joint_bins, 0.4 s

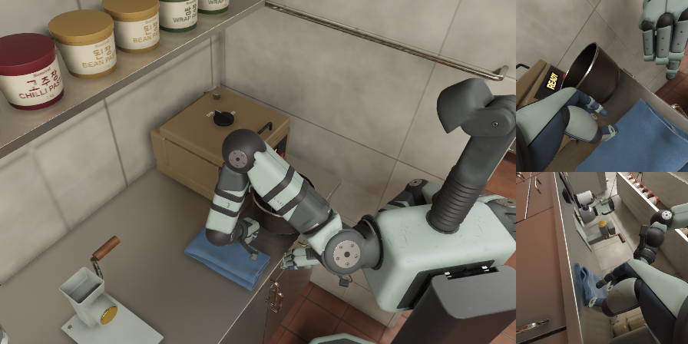R joints 59 -4 66 112 -13 46 -138, 215 265 58, 28 48 -83, -6 87 49, 10, tips 12 24 104, 13 56 106, 5 36 63, -8 34 55. L joints 143 35 -59 132 -56 -11 -101, 296 361 90, 5 -4 -100, -74 67 -6, 11, tips 12 -23 105, 12 -56 105, 6 -36 63, -8 -34 56. Torso joints 772. Camera -389 519 1086, 69 -17 -71, -19 -98 5

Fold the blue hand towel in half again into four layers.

128 127 128 127 128 129 128 41 128 125 128 128 131 128 128 128 128 128 128 128 130 144 118 131 120 126 112 34 128 128 128 128 128 128 128 128 128 128 128 128 128
